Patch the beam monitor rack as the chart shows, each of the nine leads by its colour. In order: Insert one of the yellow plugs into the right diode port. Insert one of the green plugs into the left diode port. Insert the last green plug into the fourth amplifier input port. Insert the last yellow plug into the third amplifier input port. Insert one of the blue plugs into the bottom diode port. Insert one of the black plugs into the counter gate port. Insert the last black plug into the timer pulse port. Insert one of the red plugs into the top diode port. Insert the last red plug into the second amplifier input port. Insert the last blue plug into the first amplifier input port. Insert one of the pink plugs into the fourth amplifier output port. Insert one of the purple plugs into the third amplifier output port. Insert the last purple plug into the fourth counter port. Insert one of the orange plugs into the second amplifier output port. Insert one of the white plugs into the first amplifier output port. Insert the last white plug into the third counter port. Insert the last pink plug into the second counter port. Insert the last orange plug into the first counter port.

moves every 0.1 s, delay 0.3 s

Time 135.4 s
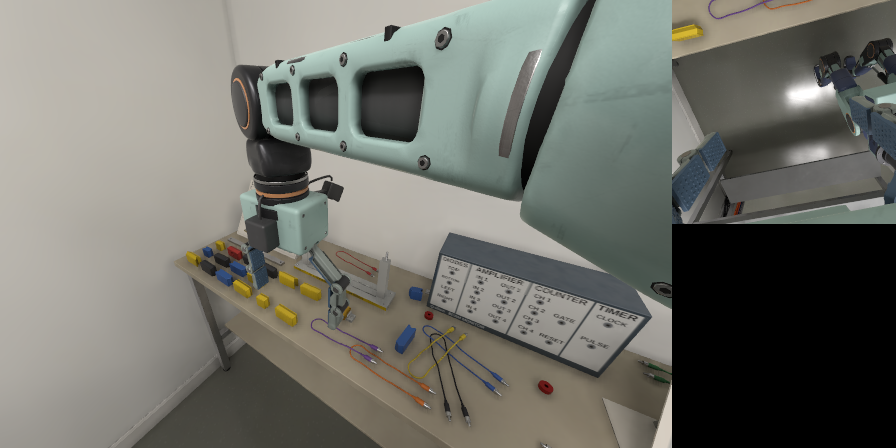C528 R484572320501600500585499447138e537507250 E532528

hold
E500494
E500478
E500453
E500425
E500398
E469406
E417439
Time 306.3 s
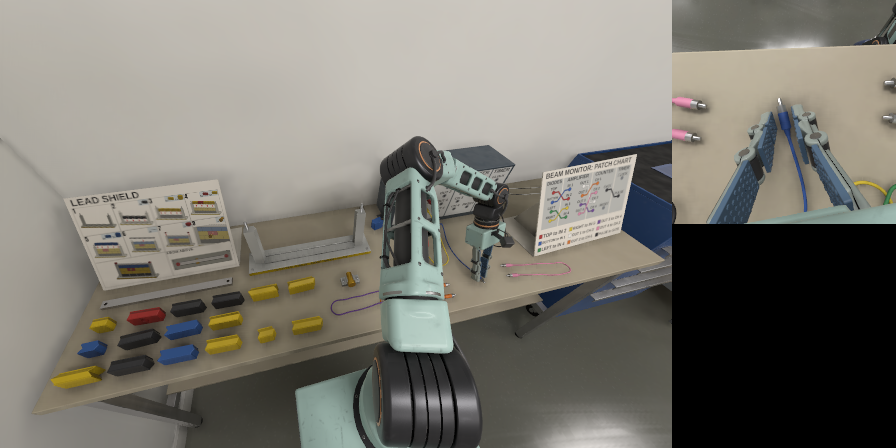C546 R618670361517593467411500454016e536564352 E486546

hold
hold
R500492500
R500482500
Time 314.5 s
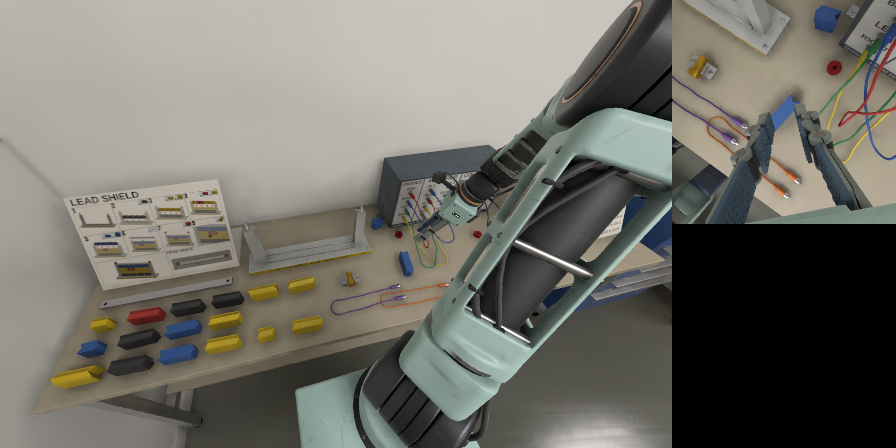C546 R560636369466593514537500593028e558511298 E486546

R472520481499478500500
R482514488499485500500
R491507494500493501500
hold
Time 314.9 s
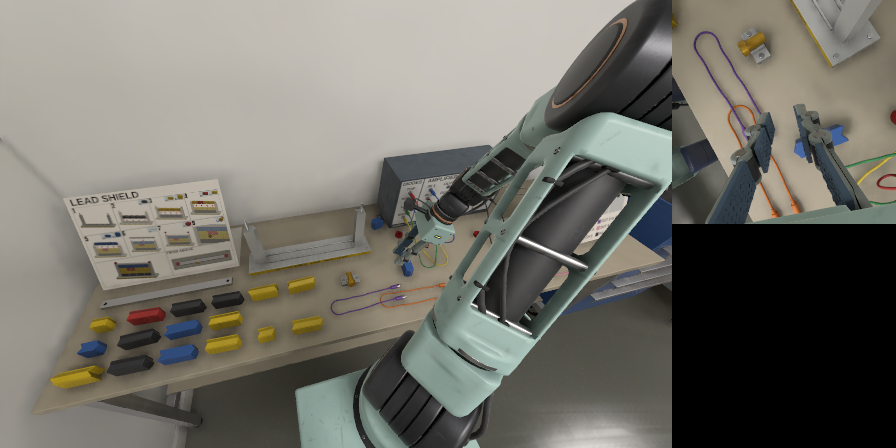C546 R546646359463593500501500600028e559513302 E486546

R500500499
hold
hold
B499498500
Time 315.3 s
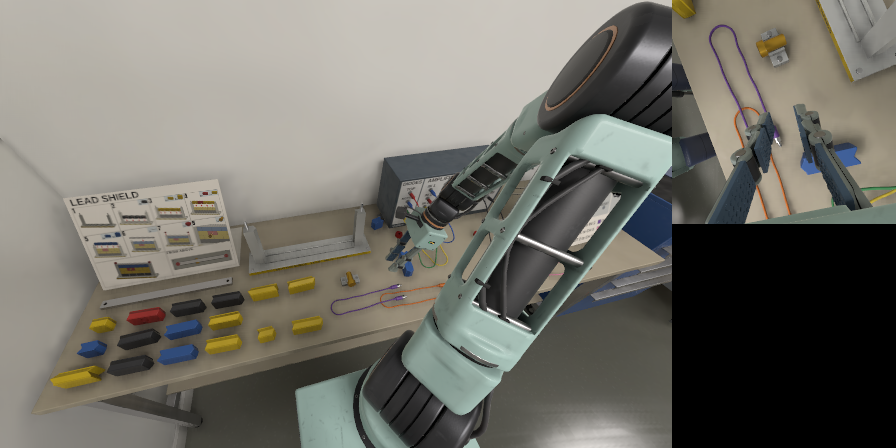C546 R543649357462593497491500600028e560515304 E486546

B498496500
B497492500
B497489500
B496486500
B494483500
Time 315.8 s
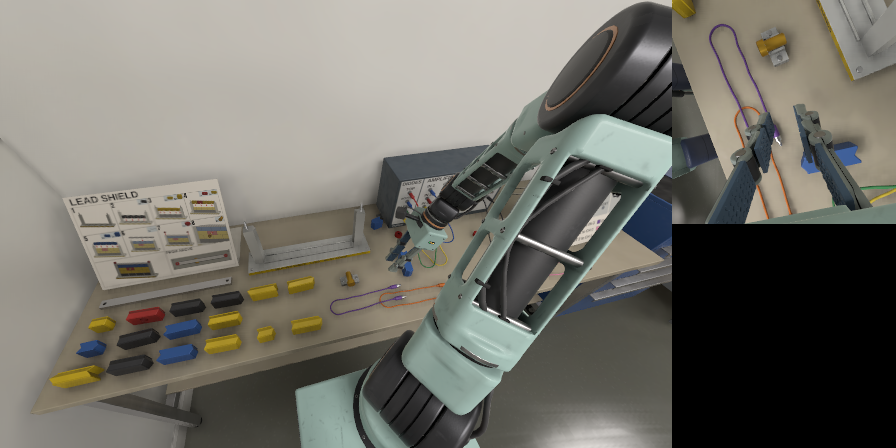C546 R543649357462593497491500600028e560515304 E486546

B493480500
B492478500
B491475500
B490472500
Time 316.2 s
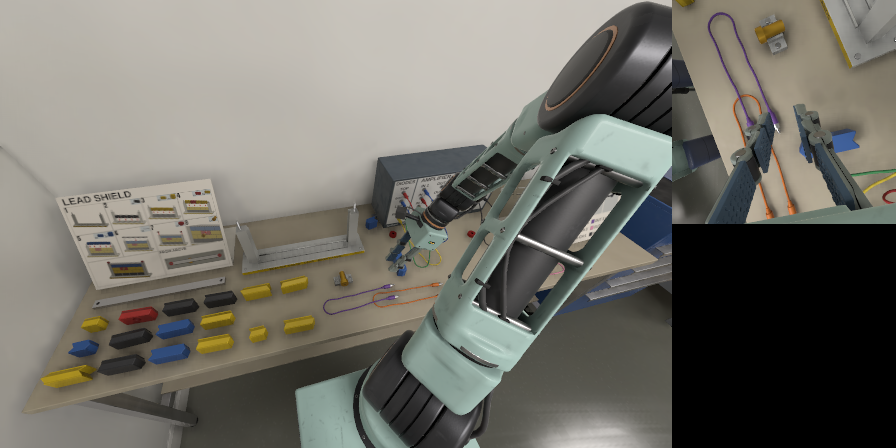C546 R543649357462593497491500600028e560515304 E486546

B490471500
B489468500
B488467499
B487465499
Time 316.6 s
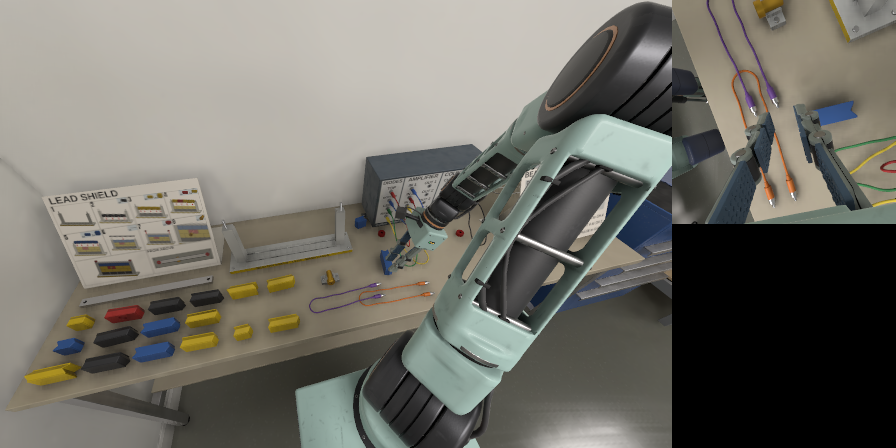C546 R543649357462593497491500600028e562515304 E486546

B487463500
B487463500
B487462500
B487461500
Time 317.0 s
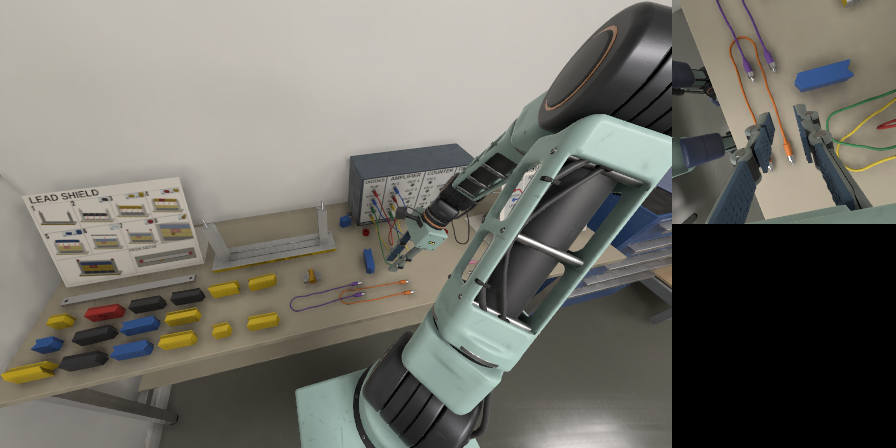C546 R543649357462593497491500600028e560515304 E486546

B486460500
B486460500
B486461500
B487462500
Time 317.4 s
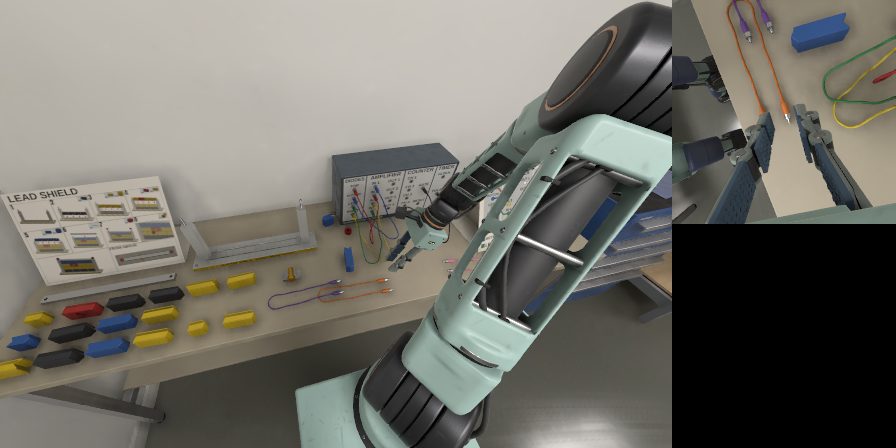C546 R543649357462593497491500600028e563515304 E486546

B487462500
B487462500
B487464499
B487465499
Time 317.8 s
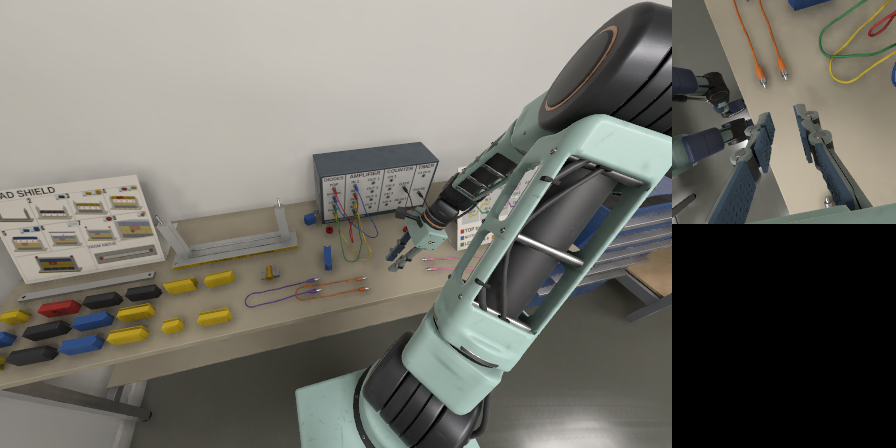C546 R543649357462593497491500600028e560515304 E486546

B488467500
B490469500
B490471500
B491474500
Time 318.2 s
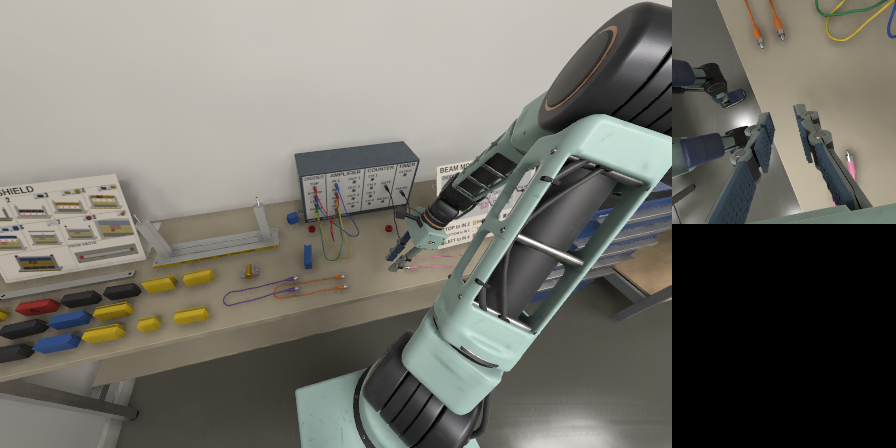C546 R543649357462593497491500600028e562515304 E486546

B491475500
B492478500
B493481500
B495484500
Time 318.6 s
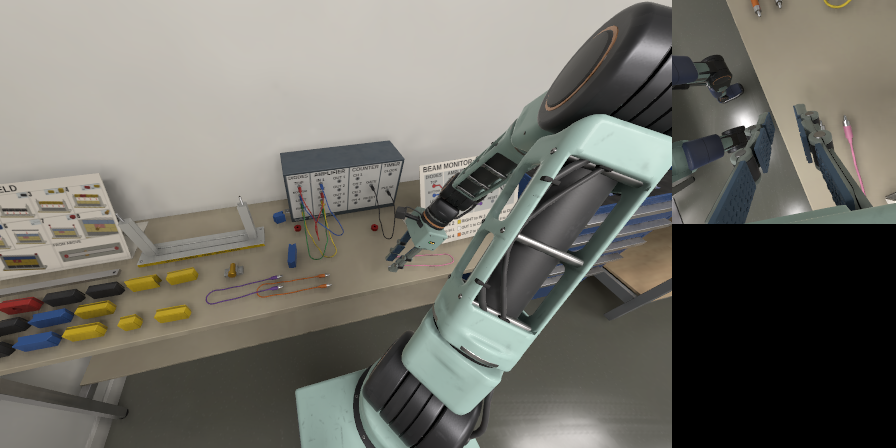C546 R543649357462593497491500600028e561515304 E486546

B496487500
B497490500
B497493500
B498496500
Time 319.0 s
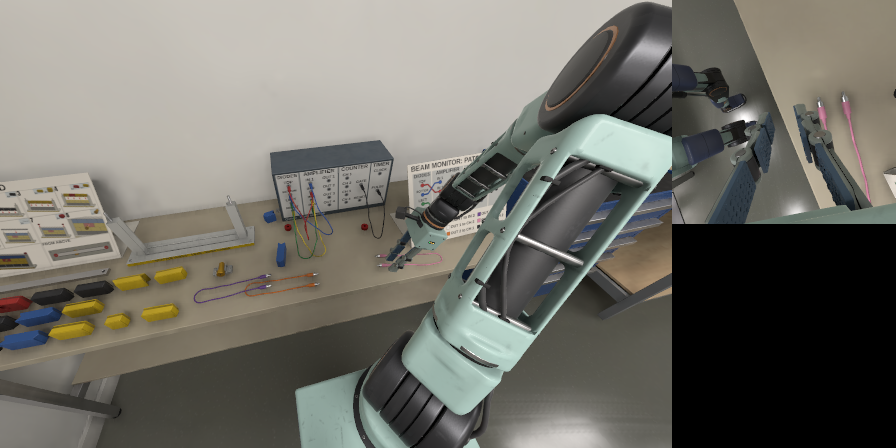C546 R543649357462593497491500600028e560515304 E486546

hold
hold
hold
R501498508
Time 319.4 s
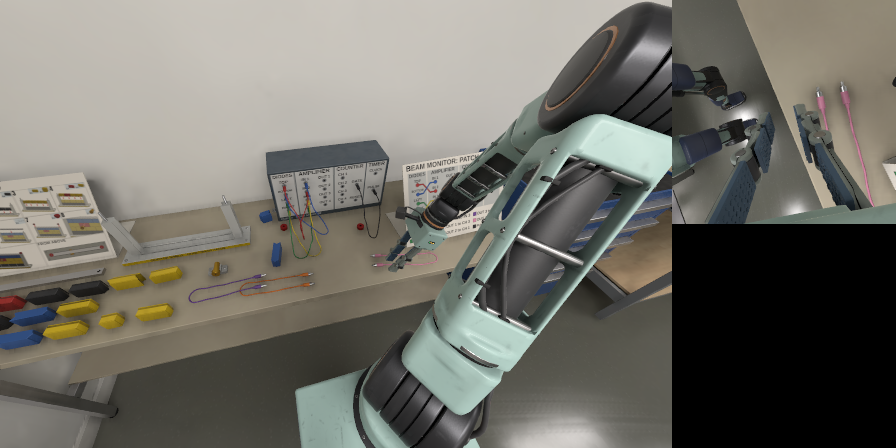C546 R543649357462593497491500600028e560515304 E486546

R502496518
R503493530
R504491539
R505492545
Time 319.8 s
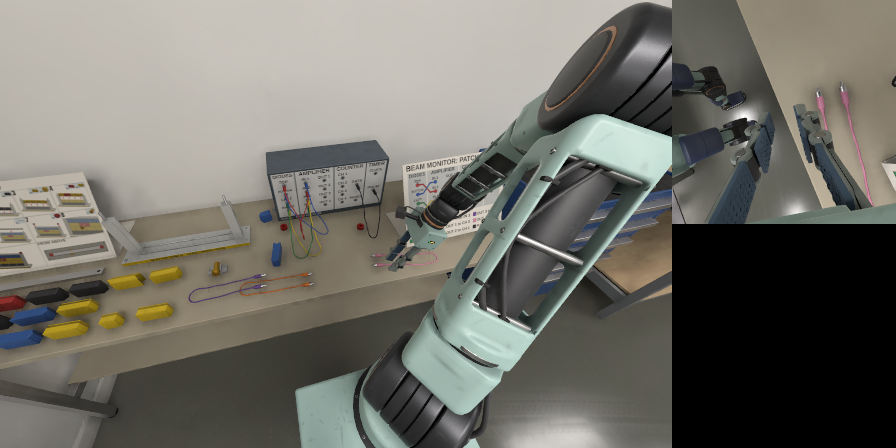C546 R543649358462593497491500600028e560515305 E486546

R504496542
R503505528
R502513511
R501511503
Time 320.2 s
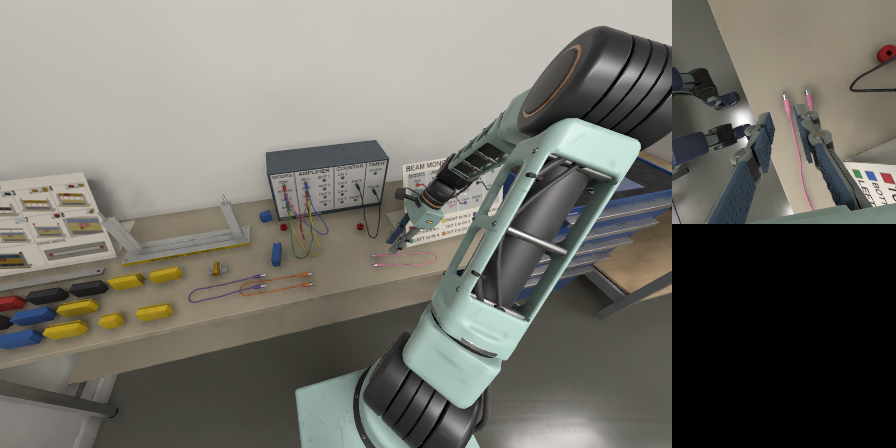C546 R545645376462593496491500600028e561522315 E486546

hold
hold
hold
R494507500500501500500
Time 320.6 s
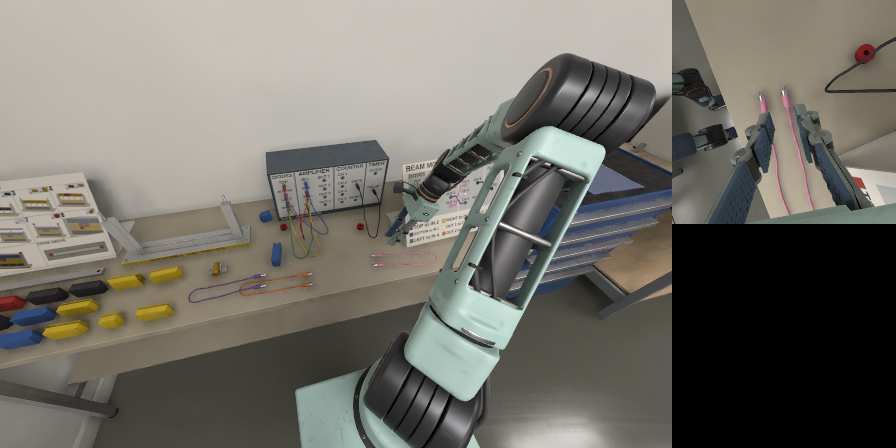C546 R545649381462593496491500600028e562525318 E486546

R489517500500503500500
R486530499500504500500
R487538499500503499500
R489539499500502499500
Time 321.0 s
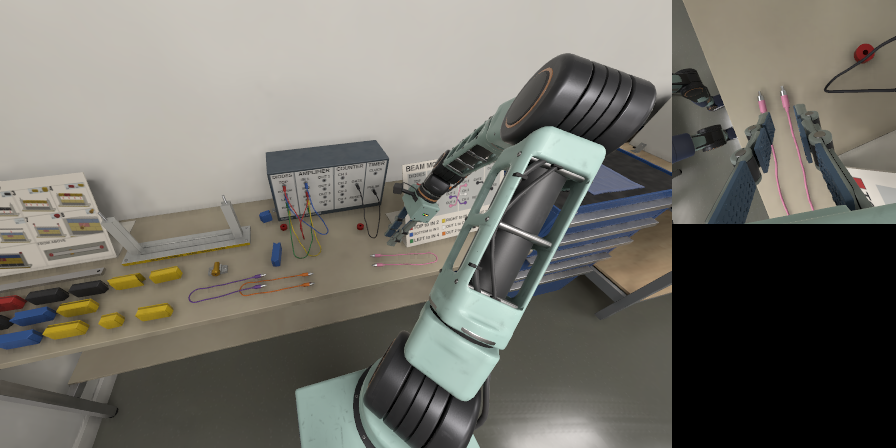C546 R544650381462593497492500600028e562525319 E486546

R493532501
R497520500
R498512500
hold
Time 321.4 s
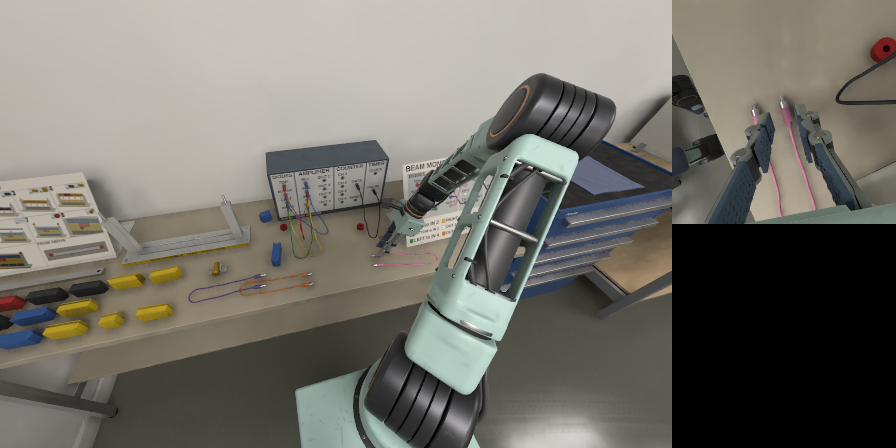C546 R538666381463593498496501600028e564534326 E486546

hold
R499502500500500500472
hold
hold
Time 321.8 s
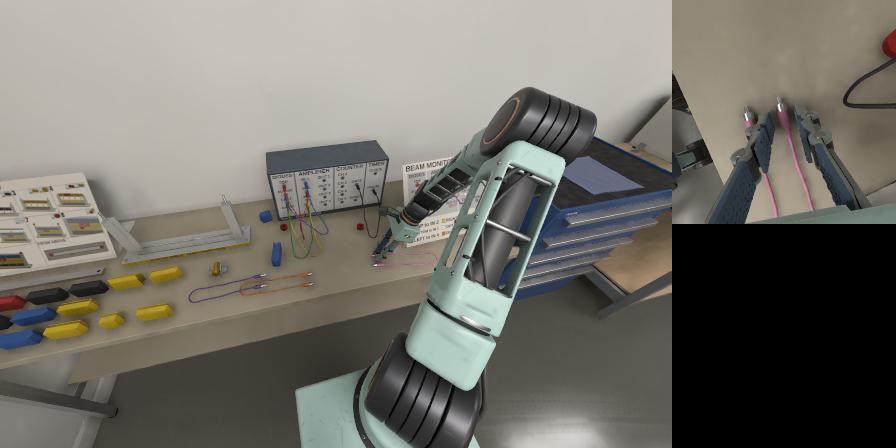C546 R538671381463593499496500600028e564535328 E486546

hold
R500501501
hold
hold
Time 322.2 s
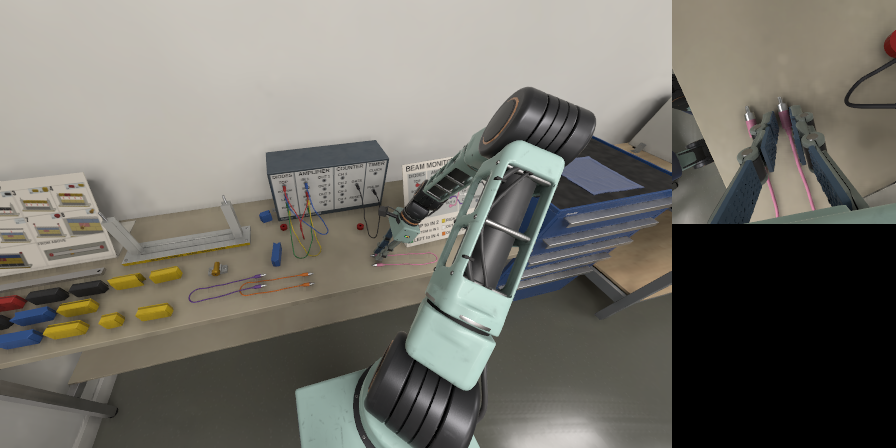C546 R538671381463593498496500600011e564535328 E486546

hold
R500492501
R500482500
R500467499500501500500
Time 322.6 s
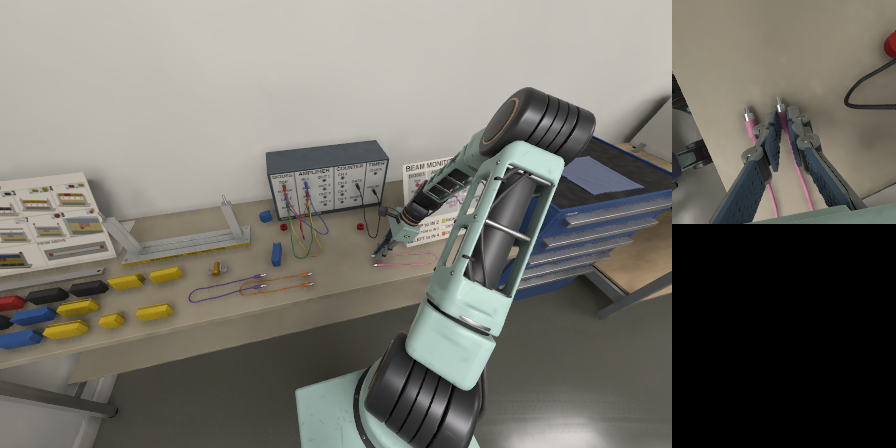C546 R538671381463593498496500600010e564535328 E486546

R499455500
R497443500500503499500
R496436501500506497500
R492434501499511495500
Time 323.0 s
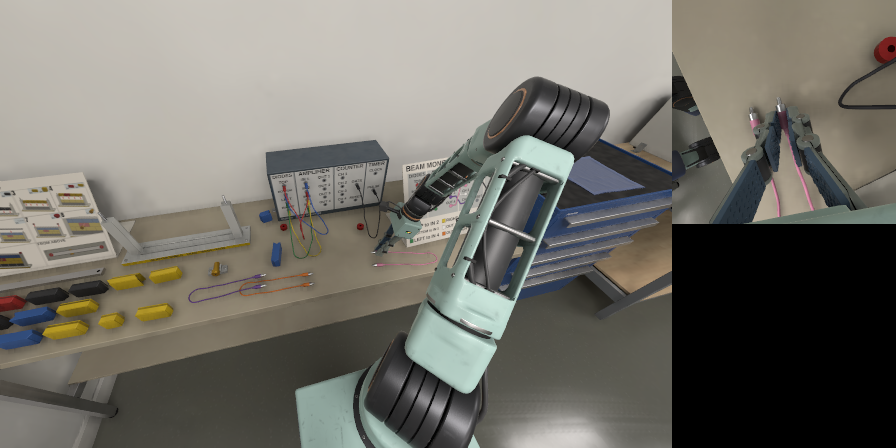C546 R538663381463593499497500600010e563530324 E486546

R488433503498516492500
R486434504497520490500
R485433505496522489500
R485435505495523489500
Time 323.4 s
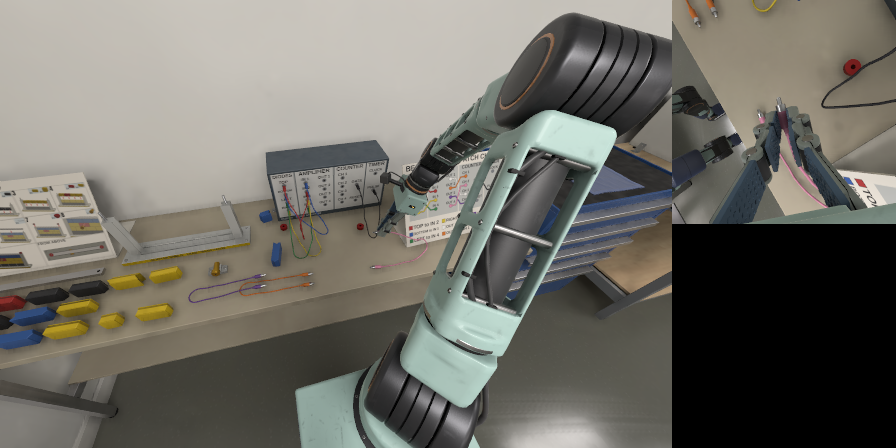C546 R536636381468595503507499600010e552515310 E486546

R485434507494524490500
R486433506493523491500
R490432505494521492500
R497433504496517496500
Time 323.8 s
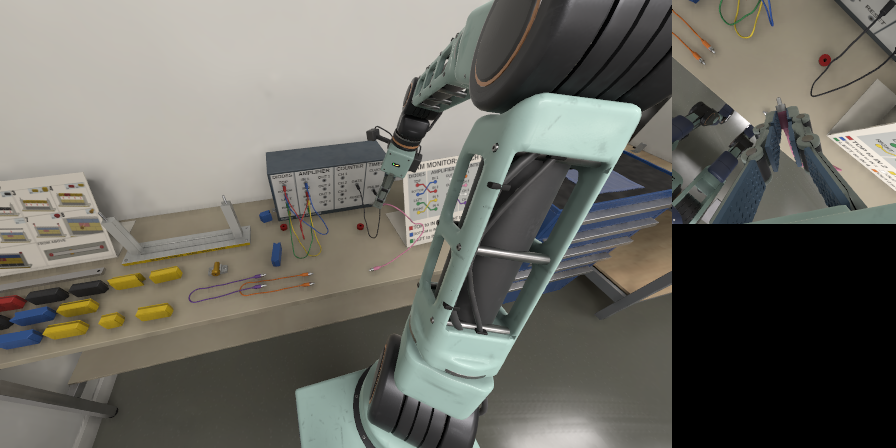C546 R530608383486599507538499592010e536505297 E486546

R506436503499513499500
R516447505501510502500
R522460506503509504500
R526478507504508504500
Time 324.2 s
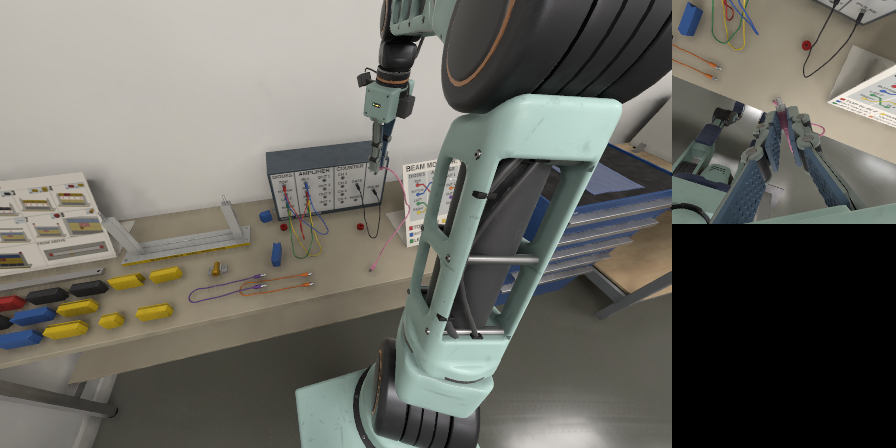C546 R526575386498600502566500575010e531504296 E486546

R528489508505508504500
R528496508505508504500
R527498507505508504500
R527498506505507503500
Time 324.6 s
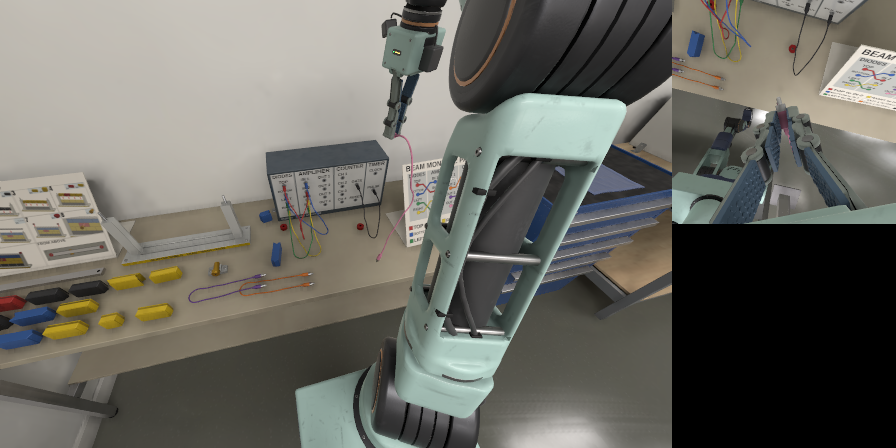C546 R535560388494600507575500566010e534505296 E486546

R527500506505507503500
R526511507505508503500
R524526510505508503500
R514540517502506502500
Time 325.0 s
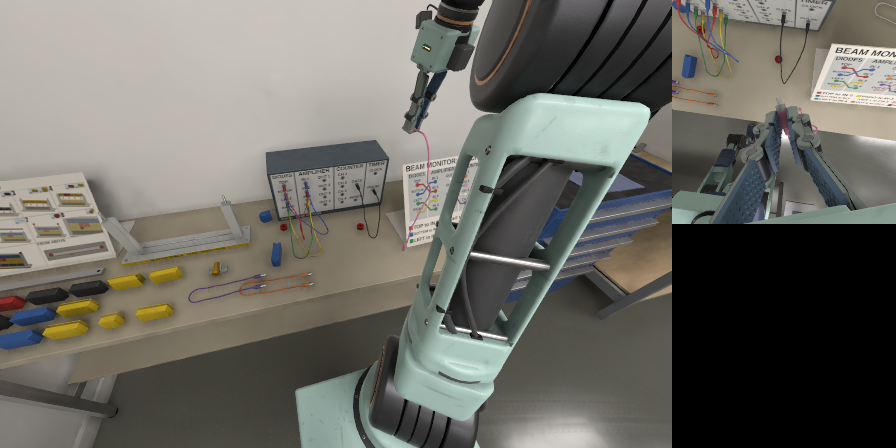C546 R546559391490598515582500558010e536505295 E486546

R501550523498505501500
R484555524497505500500
R470554520499505499500
R461551513502505499500
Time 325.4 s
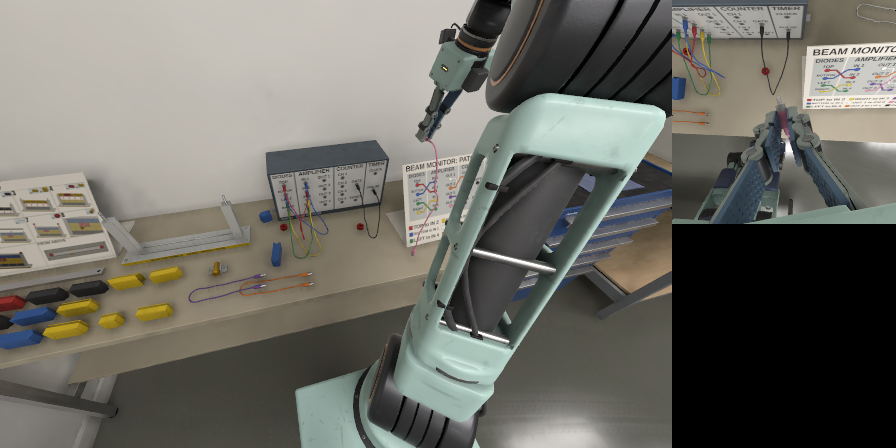C546 R555569396487597521587501549010e539505297 E486546

R457551509505505499500
R456551508505505500500
R454552509504505501500
R455551510503505501500
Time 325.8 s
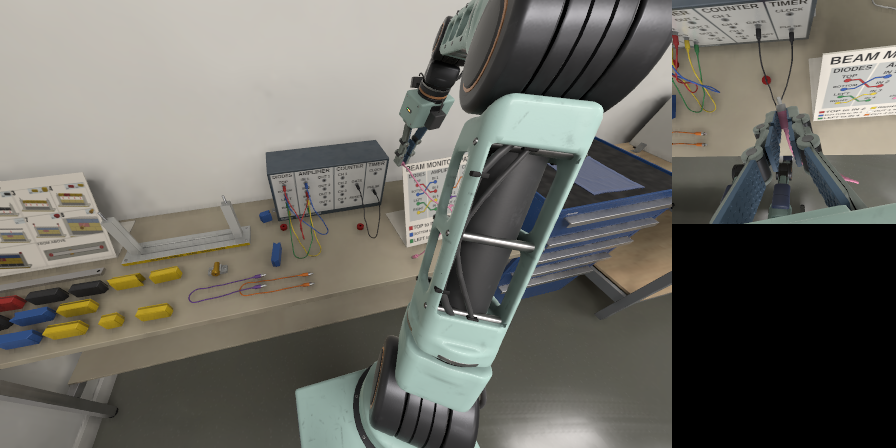C546 R544592404489597520591502542010e537508304 E486546

R455551509503505501500
R454550509504505501500
R454550510505505501500
R455552511504505501500
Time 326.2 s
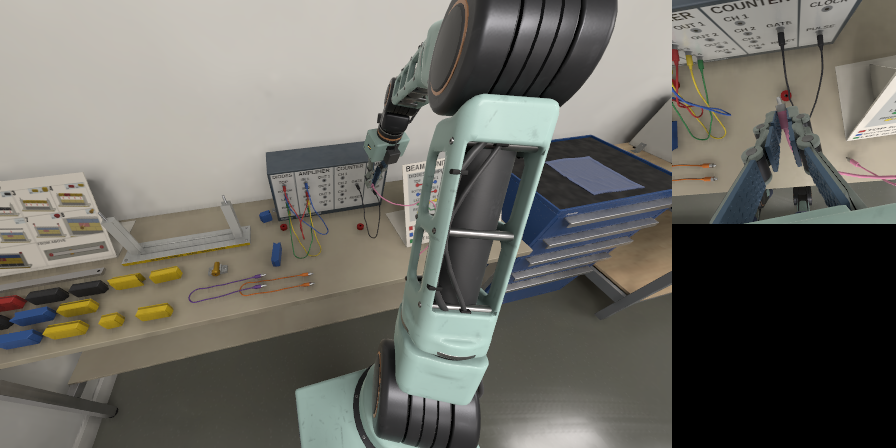C546 R525615408490596526594500535010e532510309 E486546

R457554512504505501500
R462553516503504501500
R468548520503503501500
R479533522
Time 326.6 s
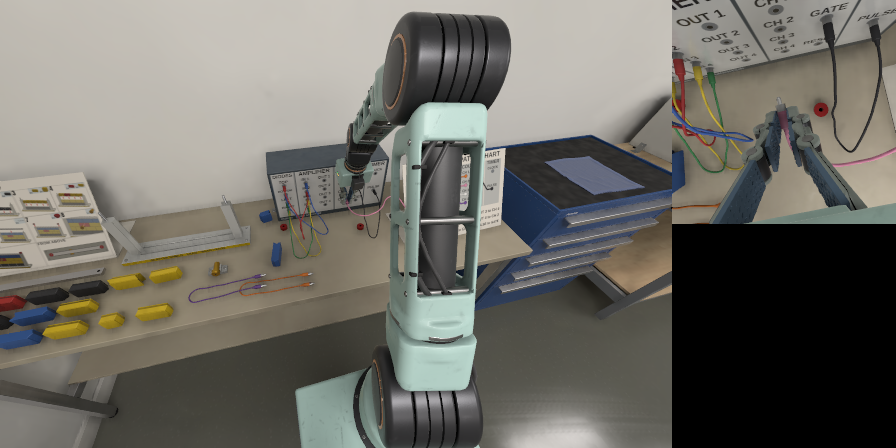C546 R506637412491594532596500528010e523517320 E486546

R488519521502501500500
R495507513
R498502505
hold
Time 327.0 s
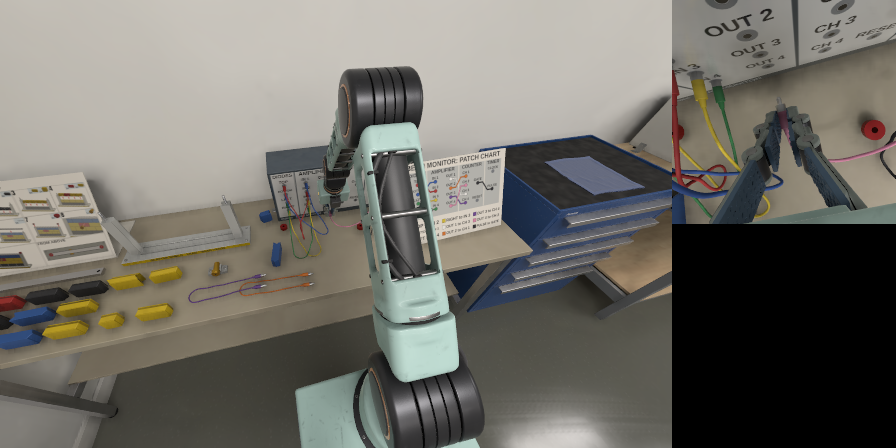C546 R492657419492593535597500524010e513530332 E486546

hold
R499500504499500500500
R498499508498500500500
R497499510
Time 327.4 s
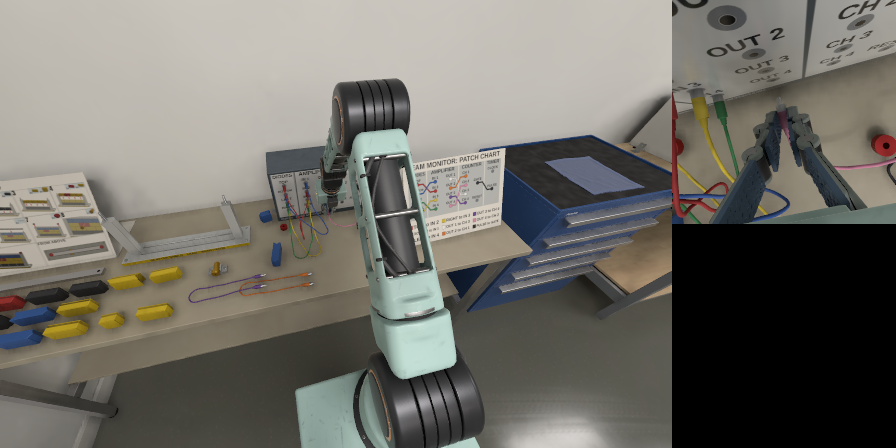C546 R491659423492593536597499523010e511533335 E486546

R497499509
R498499508
R498500508
R498500509
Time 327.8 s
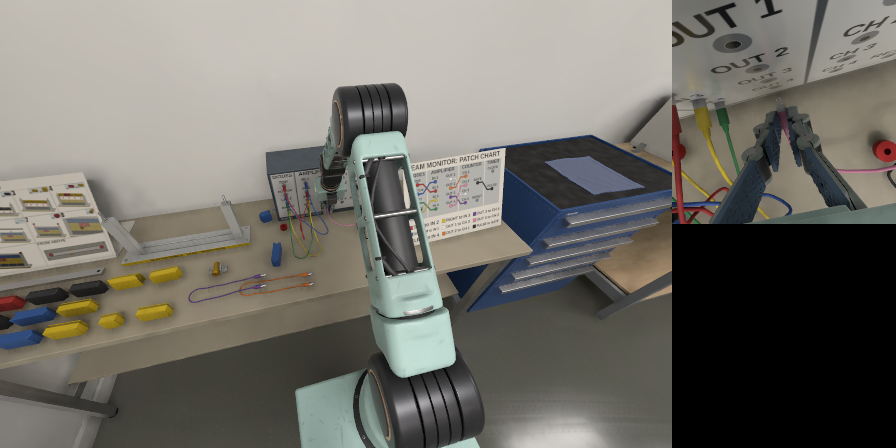C546 R490659426492593535597500523010e511536337 E486546

R498499511
R497501512
R497502512
R498499511
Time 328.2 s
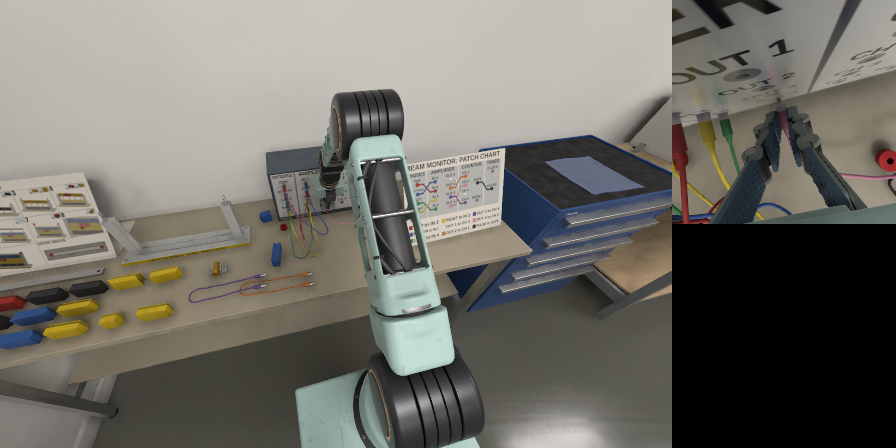C546 R489659429492594534597500523010e510537338 E486546

R498496508
R498498509
R498499510
R499500507
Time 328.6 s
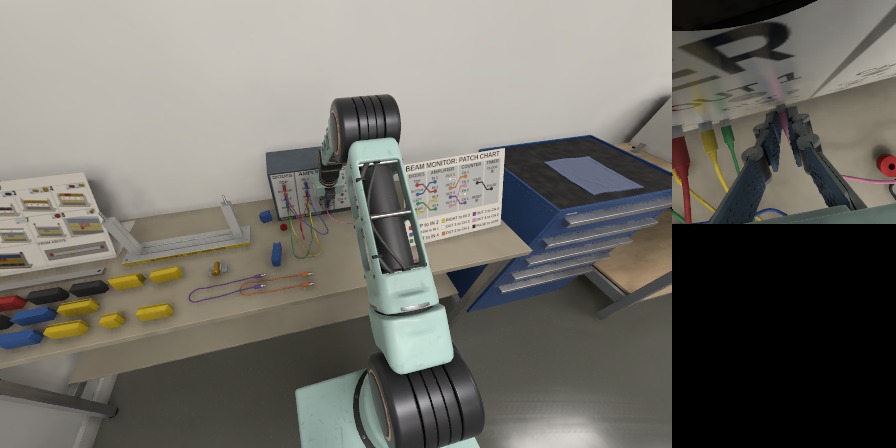C546 R489659431492594533597500523011e510539340 E486546

R499499504
R500499501
R501499498
R501499497
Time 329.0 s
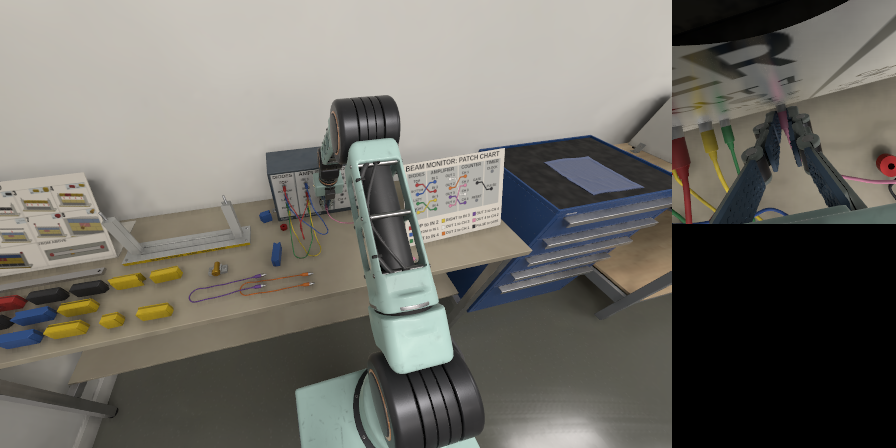C546 R489659431492594533597500523011e510539340 E486546

hold
hold
R501499498499500500514
hold
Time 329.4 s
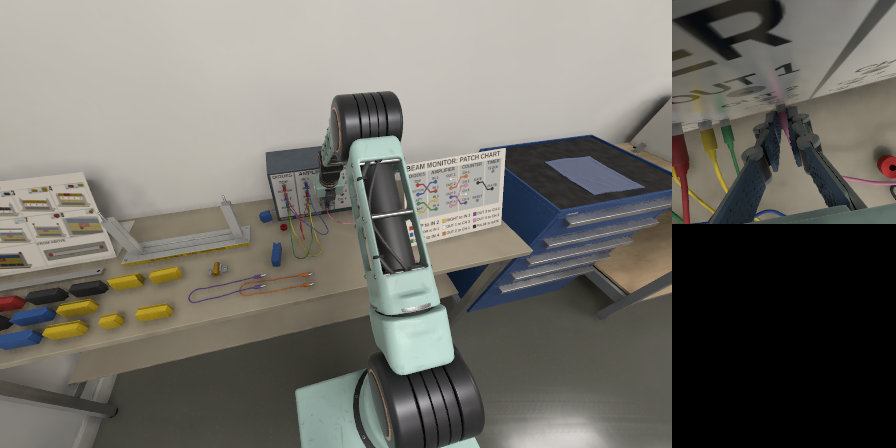C546 R489659430492593535597500523011e511538338 E486546

hold
hold
hold
hold
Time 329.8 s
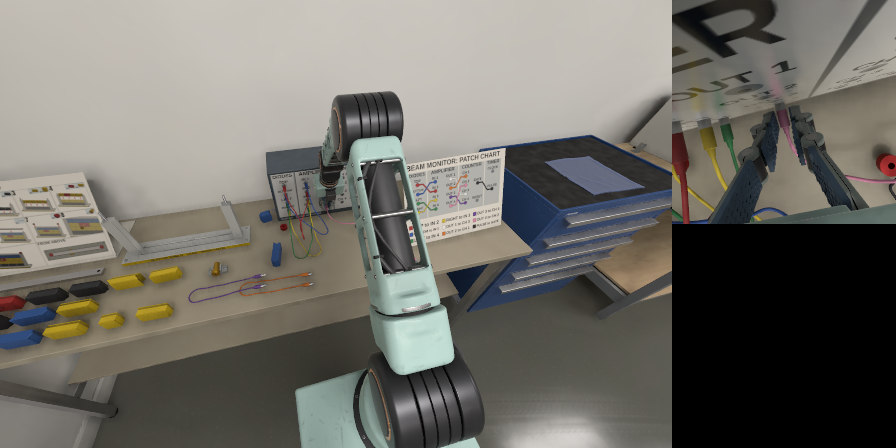C546 R489659430492594534597500523025e511538338 E486546

hold
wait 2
R501493495500500500503
R503484489
R508476478500501500500
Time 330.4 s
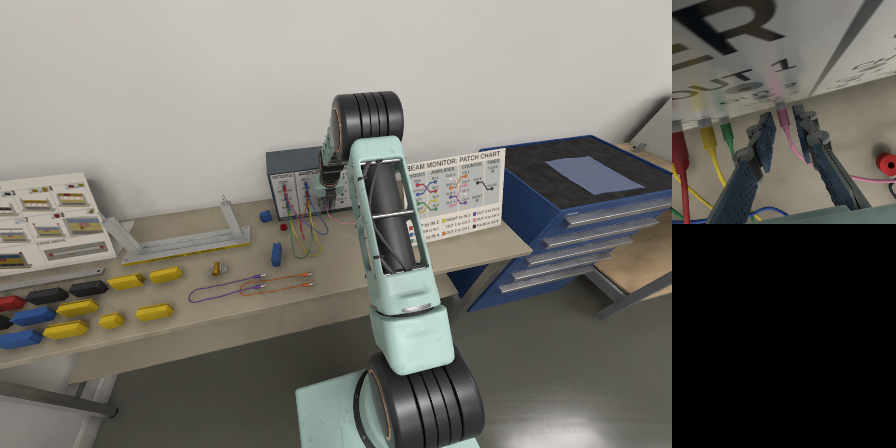C546 R489659430492594534597500523025e511538338 E486546

R514472470500503501500
R521463469500508502500
R524454470500514503500
R506453469500520502500
